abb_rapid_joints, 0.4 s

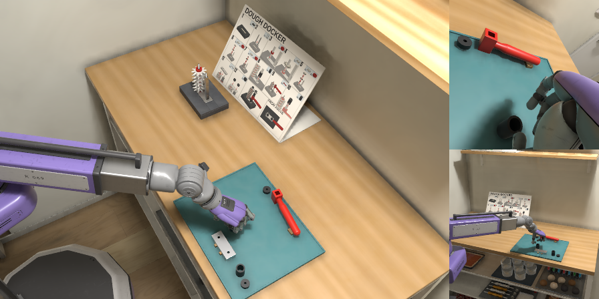R joints 49 82 93 -5 -46 9, 501 -509 50, 0 0 -100, 57 -82 -1, 17, tips 17 22 104, 17 73 105, 7 36 86, -8 32 78, -18 32 70. Torso joints 708. Base. Camera 29 -940 1172, 45 44 -78, 70 -71 0
MoveAbsJ [48.7,82.4,93.2,-5.2,-45.9,8.7], vmax, fine, tool0;
g_MoveTo 17.1;
Set_thumb [16.7,22.4,104.4];
Set_index [17.1,73.0,104.9];
Set_middle [6.7,36.0,86.2];
Set_ring [-8.4,31.7,78.3];
Set_little [-18.3,32.2,70.2];
Set_torso [708.1];
Set_base [0.0,0.0,0.0];

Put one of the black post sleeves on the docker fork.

MoveAbsJ [48.6,81.7,93.9,-5.4,-45.3,9.0], vmax, fine, tool0;
g_MoveTo 16.8;
Set_thumb [16.7,21.8,104.3];
Set_index [17.1,72.9,104.8];
Set_middle [6.7,36.1,86.4];
Set_ring [-8.4,31.6,78.0];
Set_little [-18.0,32.3,70.7];
